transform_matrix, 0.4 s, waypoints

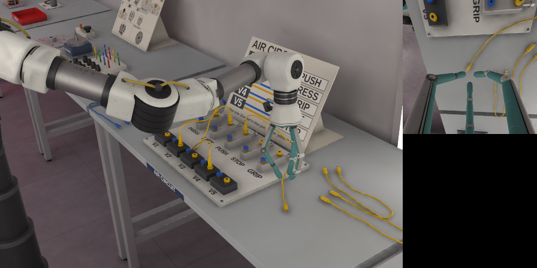R 593 -567 101, -9 -11 -99, 77 -64 0, 23, tips 0 -18 200, 15 9 199, -16 9 199. Base. Camera -322 -1390 902, 54 69 -48, 76 -64 -7
matrix: 0.632 0.770 -0.091 0.593 0.762 -0.639 -0.108 -0.567 -0.141 -0.001 -0.990 0.101; gripper: 0.023; thumb: 0.000 -0.018 0.200; index: 0.015 0.009 0.199; middle: -0.016 0.009 0.199
base: 0.000 0.000 0.000

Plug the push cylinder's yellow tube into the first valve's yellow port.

matrix: 0.639 0.764 -0.092 0.589 0.756 -0.645 -0.106 -0.570 -0.140 -0.002 -0.990 0.069; gripper: 0.016; thumb: 0.000 -0.014 0.199; index: 0.011 0.007 0.198; middle: -0.011 0.006 0.198
